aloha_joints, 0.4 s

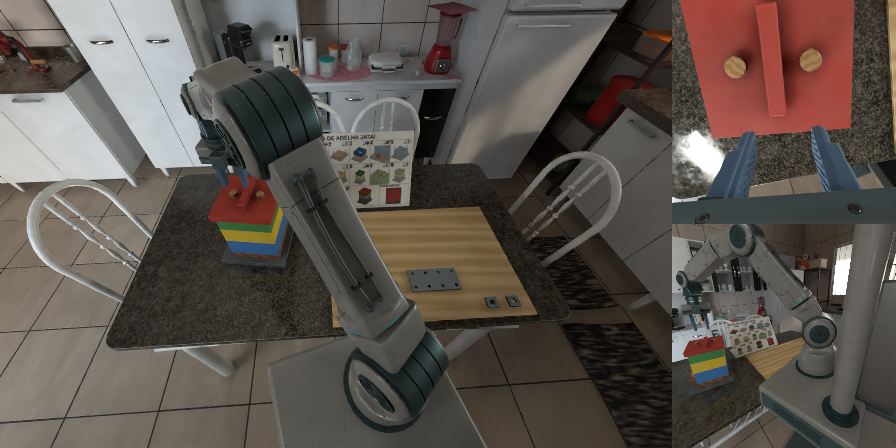R joints -27 34 -11 80 7 67 40, 603 203 350, 0 0 -100, -40 -91 -1, 44. Torso joints 592. Base. Camera -5 125 838, 60 -21 -77, -32 -95 0
[-0.475, 0.596, -0.184, 1.389, 0.116, 1.163, 0.693, 0.40, 0.592, 0.000, 0.000, 0.000]

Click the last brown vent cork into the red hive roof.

[-0.479, 0.578, -0.185, 1.421, 0.114, 1.153, 0.693, 0.40, 0.592, 0.000, 0.000, 0.000]
